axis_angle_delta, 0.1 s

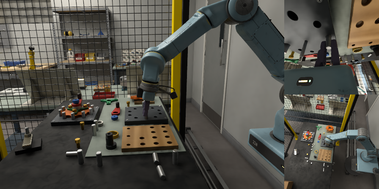R 638 -33 45, 17 0 -98, -1 100 0, 13. Base. Camera 685 692 318, -5 -96 -27, -100 6 -3

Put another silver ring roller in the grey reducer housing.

position: 0.0 0.0 -0.4; rotation: -0.08 -0.97 -0.22 0.1; gripper: 0.0
